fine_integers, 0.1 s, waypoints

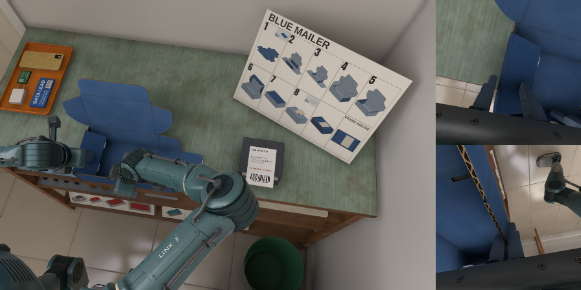R 397 -82 34, -1 43 -90, -100 -5 -1, 3. L 438 38 73, 37 1 -93, 7 -100 1, 39. Base. Camera 156 -402 984, 40 7 -92, 19 -98 1
39650,-8180,3395,-20300,19210,4469,257,43836,3756,7344,30829,1049,5852,3862,0,0,0

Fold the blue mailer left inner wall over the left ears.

39658,-8183,3366,-20284,19372,4524,0,43894,4004,7352,30854,1028,5802,3837,-57,21,-4
